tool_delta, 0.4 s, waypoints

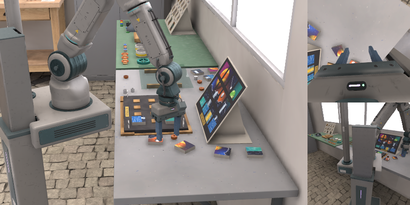R 49 705 1284, 0 100 0, -85 0 -53, 61. Base. Camera 822, 0 41 91, 100 0 0

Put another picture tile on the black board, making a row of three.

R500500500500500501500 B500500601
